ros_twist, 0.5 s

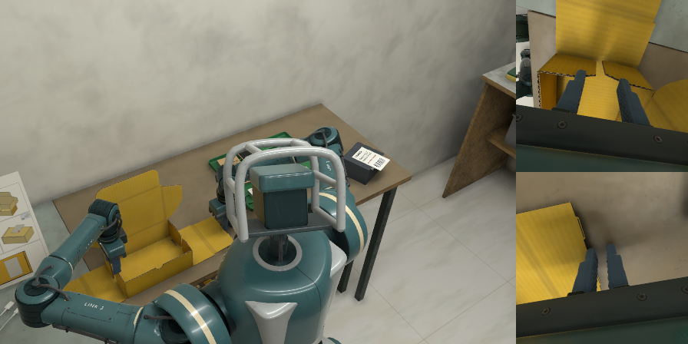R 437 -223 16, 0 -1 -100, -14 -99 1, 14. L 488 154 81, 5 0 -100, 99 -14 5, 42. Base. Camera -440 546 1274, 53 -53 -66, -68 -73 5

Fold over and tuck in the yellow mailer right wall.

right_twist: {linear: {x: 0.000, y: 0.018, z: 0.060}, angular: {x: 0.00, y: 0.00, z: 0.00}}
right_gripper: {position: 0.015}
left_twist: {linear: {x: 0.000, y: 0.000, z: 0.000}, angular: {x: 0.00, y: 0.00, z: 0.00}}
left_gripper: {position: 0.045}
cmd_vel: {linear: {x: 0.000, y: 0.000}, angular: {z: 0.000}}
